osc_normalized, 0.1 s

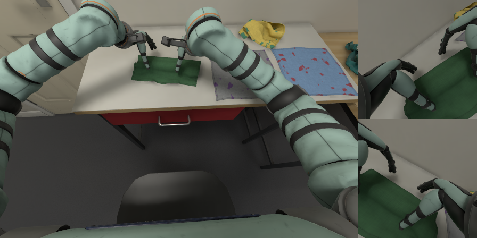R 585 -32 895, 7 30 -95, 98 -17 2, 81, tips 13 -10 103, 18 89 104, 3 89 105. L 602 71 897, -4 -31 -95, -99 17 -1, 81, tips 13 11 103, 18 -90 104, 3 -90 105. Base. Head -3 52. Camera 191 -4 1243, 41 -4 -91, -6 -100 1

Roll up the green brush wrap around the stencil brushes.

[0.000, 0.003, -0.027, 0.000, 0.000, 0.000, -1.00, 0.000, 0.000, 0.000, 0.000, 0.000, 0.000, 0.000, 0.000, 0.000, 0.000, 0.002, -0.027, 0.000, 0.000, 0.000, -1.00, 0.000, 0.000, 0.000, 0.000, 0.000, 0.000, 0.000, 0.000, 0.000, 0.000, 0.000, 0.000, 0.000, 0.000]
